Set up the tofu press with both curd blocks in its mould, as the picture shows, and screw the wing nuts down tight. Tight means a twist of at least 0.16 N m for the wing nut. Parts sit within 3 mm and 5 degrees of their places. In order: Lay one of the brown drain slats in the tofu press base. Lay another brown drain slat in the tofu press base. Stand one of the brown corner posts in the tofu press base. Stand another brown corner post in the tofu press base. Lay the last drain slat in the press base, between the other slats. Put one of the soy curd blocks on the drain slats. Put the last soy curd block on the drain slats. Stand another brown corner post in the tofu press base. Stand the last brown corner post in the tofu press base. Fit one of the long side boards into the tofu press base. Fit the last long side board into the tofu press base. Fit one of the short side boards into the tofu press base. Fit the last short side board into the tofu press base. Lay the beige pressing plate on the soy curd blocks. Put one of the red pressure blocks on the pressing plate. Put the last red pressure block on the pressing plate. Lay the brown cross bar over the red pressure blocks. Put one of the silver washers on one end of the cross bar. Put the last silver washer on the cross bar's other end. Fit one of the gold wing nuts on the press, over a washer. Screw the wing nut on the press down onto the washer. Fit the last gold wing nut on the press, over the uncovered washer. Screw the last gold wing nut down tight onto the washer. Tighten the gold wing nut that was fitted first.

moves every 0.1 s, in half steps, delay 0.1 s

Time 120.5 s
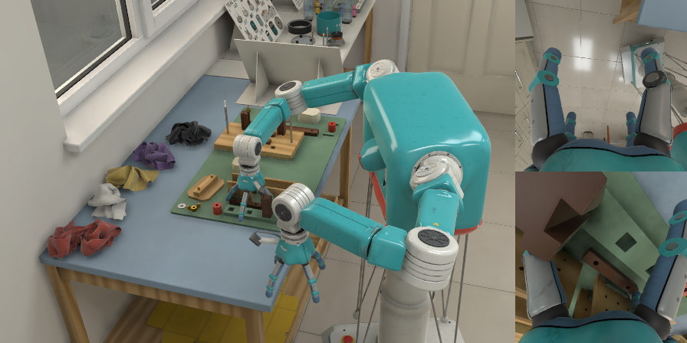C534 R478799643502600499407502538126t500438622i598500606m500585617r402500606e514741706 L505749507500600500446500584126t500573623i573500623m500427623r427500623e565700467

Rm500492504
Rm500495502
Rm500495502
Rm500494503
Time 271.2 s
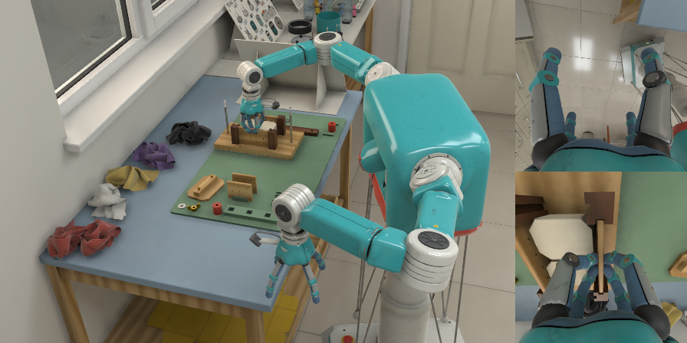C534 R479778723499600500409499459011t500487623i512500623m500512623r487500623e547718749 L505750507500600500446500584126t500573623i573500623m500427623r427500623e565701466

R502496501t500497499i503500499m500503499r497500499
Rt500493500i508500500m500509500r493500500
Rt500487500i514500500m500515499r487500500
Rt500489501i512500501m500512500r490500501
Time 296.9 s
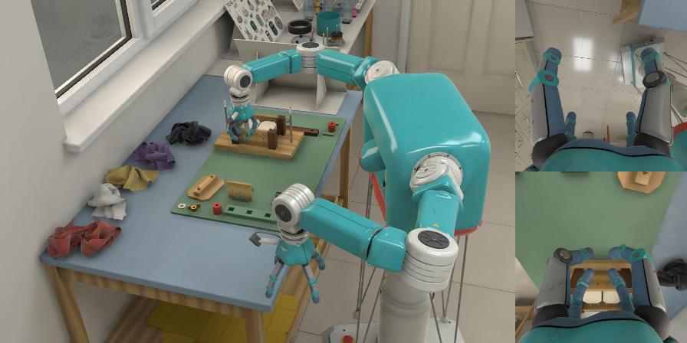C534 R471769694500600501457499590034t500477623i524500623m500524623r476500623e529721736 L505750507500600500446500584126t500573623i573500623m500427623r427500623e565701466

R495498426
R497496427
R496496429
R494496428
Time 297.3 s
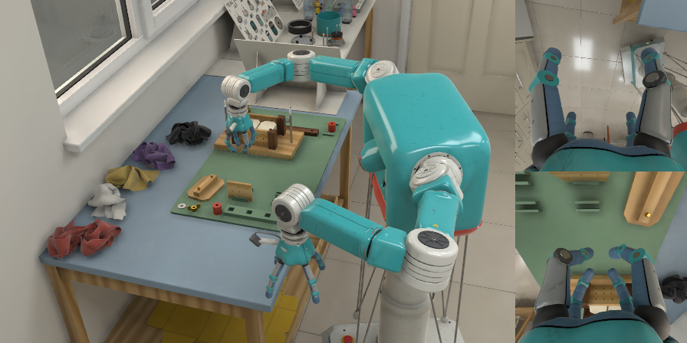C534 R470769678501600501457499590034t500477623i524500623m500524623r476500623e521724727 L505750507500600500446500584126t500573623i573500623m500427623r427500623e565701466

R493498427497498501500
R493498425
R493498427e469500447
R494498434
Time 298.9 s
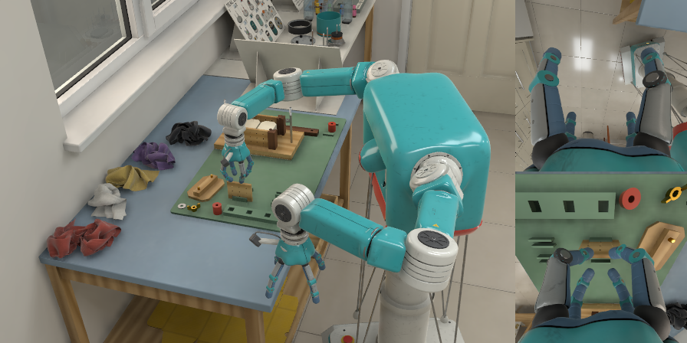C534 R467779653500600500456500590034t500477623i524500623m500524623r476500623e512730710 L505750507500600500446500584126t500573623i573500623m500427623r427500623e565701466

R500500500
R502502501
R504502502
hold
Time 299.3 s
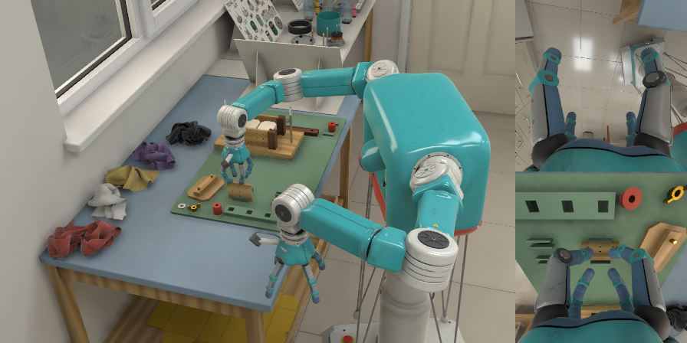C534 R467780653500600500456500590034t500477623i524500623m500524623r476500623e512731710 L505750507500600500446500584126t500573623i573500623m500427623r427500623e565701466

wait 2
R502498501t500503499i498500499m500498499r502500499
Rt500506498i493500498m500493498r507500498
R500500500t500502499i499500500m500498500r501500500
R500502500t500503499i495500499m500495499r505500499
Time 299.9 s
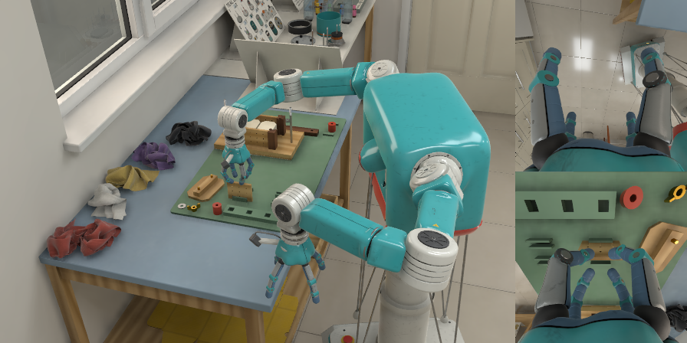C534 R467780653500600500456500590027t500480622i520500622m500521622r479500622e512731710 L505750507500600500446500584126t500573623i573500623m500427623r427500623e565701466

R502504501t500497501i503500501m500503501r497500501
R502502501r498500501
R500504500
R500506500
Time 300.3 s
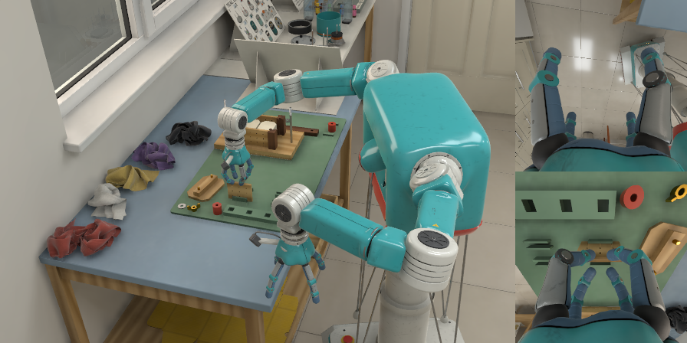C534 R467782653500600500456500590030t500478623i522500622m500522622r478500622e512732710 L505750507500600500446500584126t500573623i573500623m500427623r427500623e565701466

R502506501
R504504500
R503504499
R502504501
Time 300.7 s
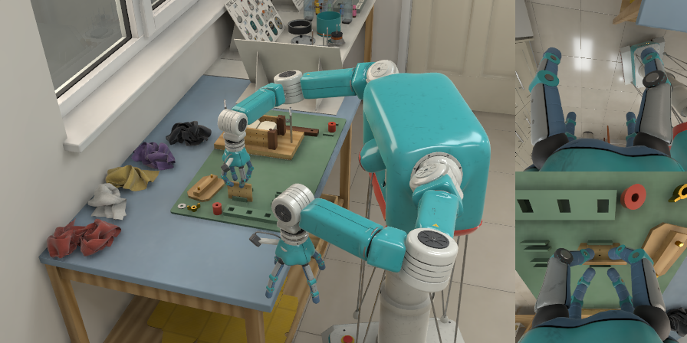C534 R467784653500600500456500590031t500478623i523500623m500523623r478500623e512733710 L505750507500600500446500584126t500573623i573500623m500427623r427500623e565701466

R502502501
hold
hold
hold
Rt500504501i496500501m500496501r504500501
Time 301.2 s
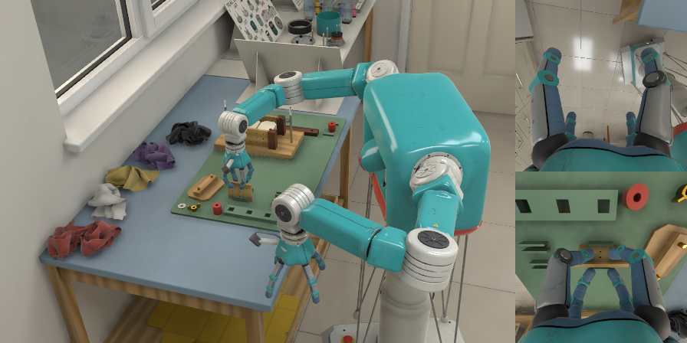C534 R467785653500600500456500590031t500478623i523500623m500523623r478500623e512733710 L505750507500600500446500584126t500573623i573500623m500427623r427500623e565701466

hold
Rt500505500i496500500m500496500r505500500
Rt500506500i494500500m500494500r506500500
Rt500506500i494500500m500494500r506500500
Rt500506500r506500500
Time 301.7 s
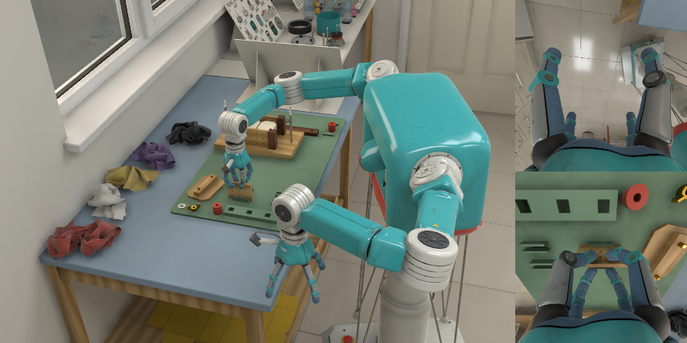C534 R467785653500600500456500590019t500484624i517500623m500517623r484500624e512733710 L505750507500600500446500584126t500573623i573500623m500427623r427500623e565701466

Rt500506500i494500500m500494500r506500500
Rt500501499i494500499m500494499r501500499
Ri494500499m500499499
Rt500508496i491500496m500491495r511500495
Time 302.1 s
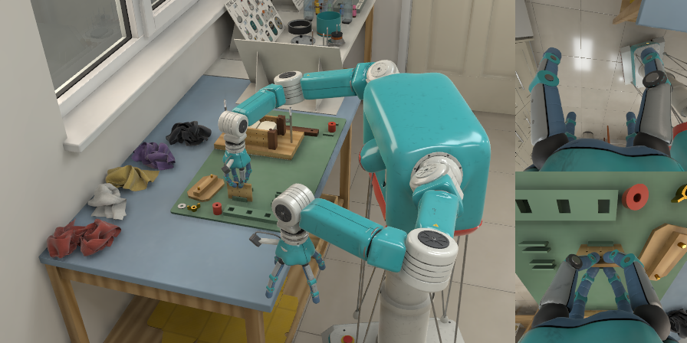C534 R467784653500600500456500590013t500487624i513500624m500513624r486500624e512733710 L505750507500600500446500584126t500573623i573500623m500427623r427500623e565701466

Rt500515493i484500491m500483490r520500490
Rt500518490i478500485m500476485r526500484
hold
Rr524500485
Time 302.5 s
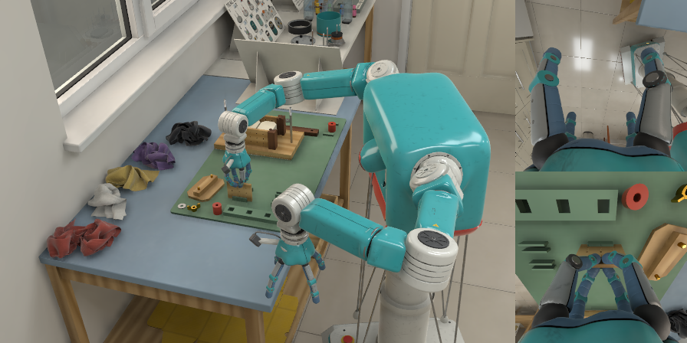C534 R467785653500600500456500590008t500490623i511500623m500512623r488500623e512733710 L505750507500600500446500584126t500573623i573500623m500427623r427500623e565701466

hold
hold
R502488501
R503478499
R503468499
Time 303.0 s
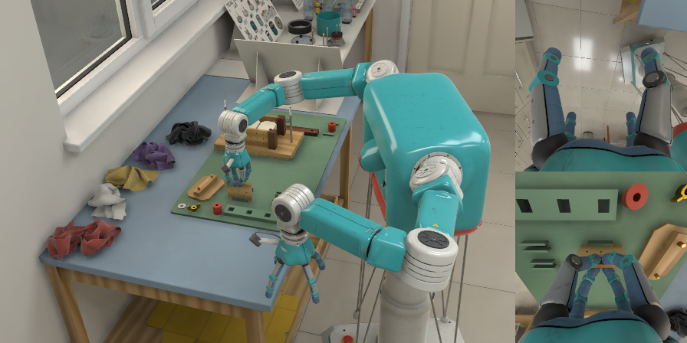C534 R467783653500600500456500590008t500490623i511500623m500512623r488500623e512732710 L505750507500600500446500584126t500573623i573500623m500427623r427500623e565701466

R503460499
R503452499
R503448499
R501446498e494468499
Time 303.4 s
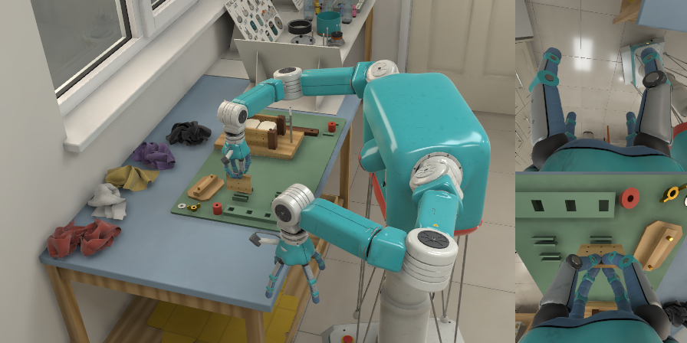C534 R467774653500600500456500590008t500490623i510500623m500512623r488500623e511728710 L505750507500600500446500584126t500573623i573500623m500427623r427500623e565701466

R503446499
R504448506
R507452514m499478486
R512460527500494500500
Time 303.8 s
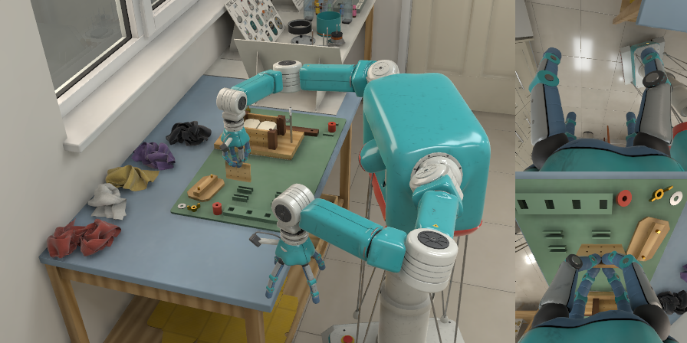C534 R468763654500600500456500590008t500490623i510500623m500512623r488500623e511722711 L505750507500600500446500584126t500573623i573500623m500427623r427500623e565701466

R516468538500488500500m499478486
R517478542501478498500m499478486
R518486545503470499500m499478486
R518490545503466499500m499478486
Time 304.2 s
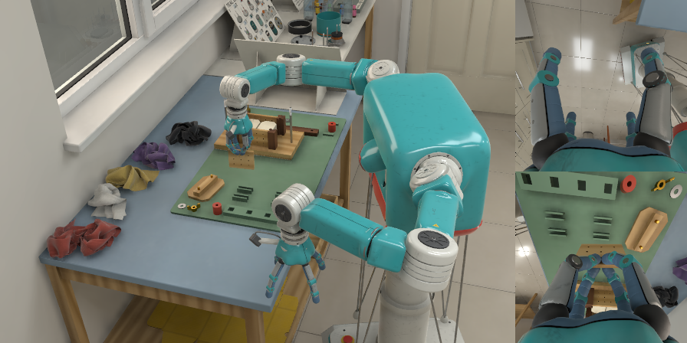C534 R471759663500600501443500582008t500490623i510500623m500512623r488500623e515720719 L505750507500600500446500584126t500573623i573500623m500427623r427500623e565701466

R516490544501466498500m498478486
R515488546501466498500m498478486
R514488548503466499500m498478486
R517490547503464499500m498478486
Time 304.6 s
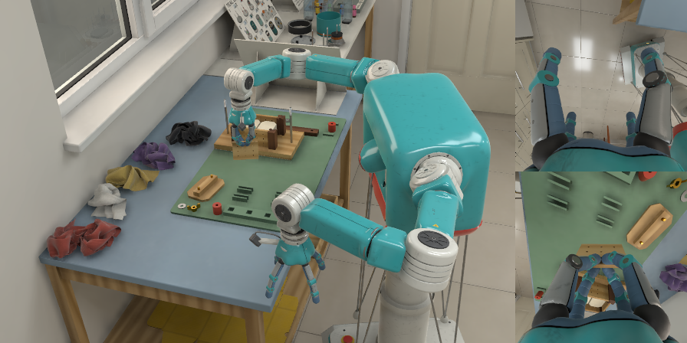C534 R474757673501600502424499564008t500490623i510500623m500512623r488500623e520718726 L505750507500600500446500584126t500573623i573500623m500427623r427500623e565701466

R519490547501464498500m498478486
R519488546501466498500m498478486
R521490546501466498500m498478486
R519490546501466498500t499516491m498478486
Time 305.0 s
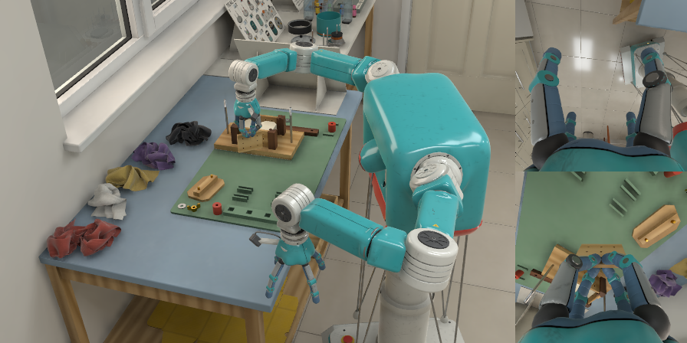C534 R478756683501600503409500542008t500490623i510500623m500512623r488500623e526717734 L505750507500600500446500584126t500573623i573500623m500427623r427500623e565701466

R517490547501466498500t499516491m498478486
R517490547501466498500t499516491m498478486
R515492541501468498500m498478486
R509494526501480498500t499516490m498478486
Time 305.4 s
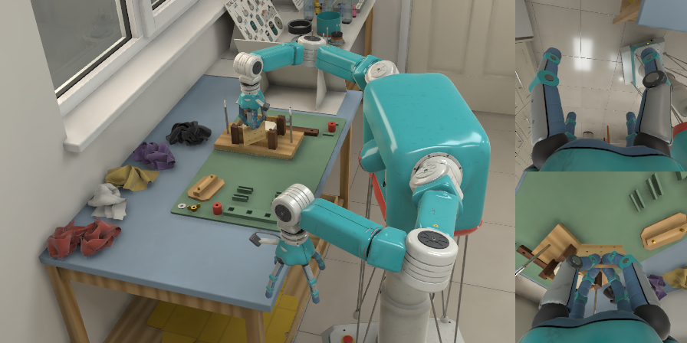C534 R482755693502600504402501518008t500490623i510500623m500512623r488500623e533715740 L505750507500600500446500584126t500573623i573500623m500427623r427500623e565701466

R503496508500492500500t499516490m498478486
R502496501t499516490m498478486
Rt499516490m498478486
R503496503500498500500t499516490i480499486m497478486
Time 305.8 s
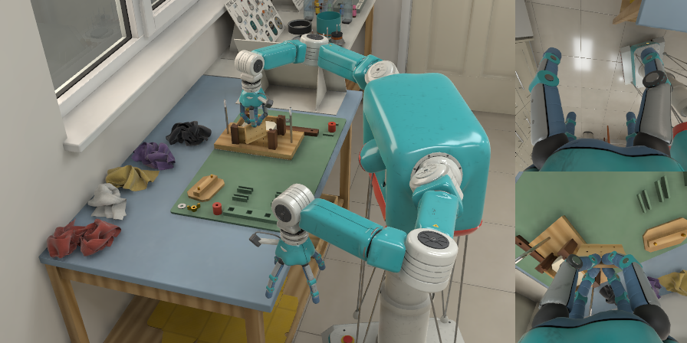C534 R482754694502600504401501514008t500490623i510500623m500512623r488500623e534714740 L505750507500600500446500584126t500573623i573500623m500427623r427500623e565701466

R508492517501486498500t499516490i480499486m497478486
R516490533501472498500t499516490i480499486m497478486
R522490545501466498500t499516490m497478486
R525492548501466498500t499516490m497478486
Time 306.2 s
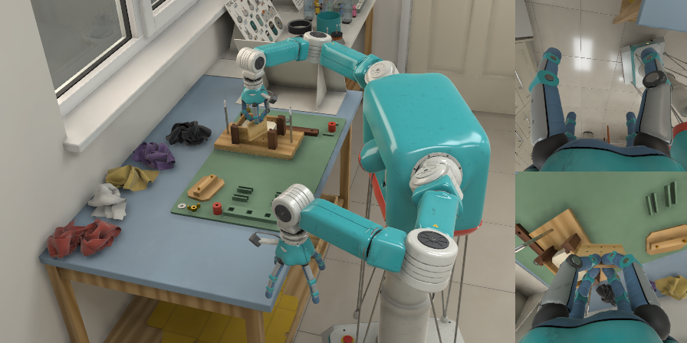C534 R485754700502600505400502497008t500490623i510500622m500512623r488500623e538713744 L505750507500600500446500584126t500573623i573500623m500427623r427500623e565701466

R526494546501466498500t499516491i480499487m497478486r524499485
R526496546501466498500t499516491i480499487m497478486r524499485
R524496545501466498500t499516490m497478486
R523496543501466498500t499516490m497478486
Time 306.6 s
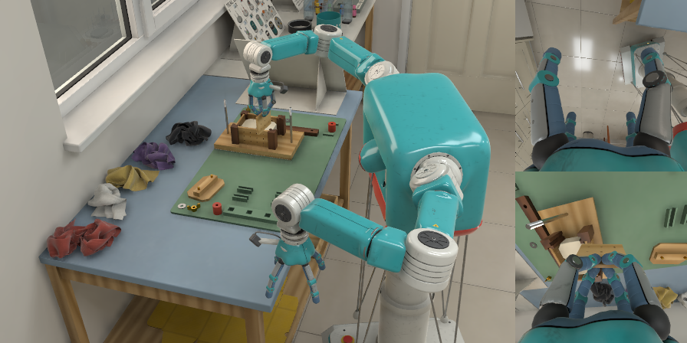C534 R490753710502600506404504471008t500490623i510500623m500512623r488500623e547710749 L505750507500600500446500584126t500573623i573500623m500427623r427500623e565701466

R525496542501476498500t499516490m497478486
R527494542501486498500t499516490m497478486
R527494544t499516490m497478486
R526494546t499516490m497478486r524499484
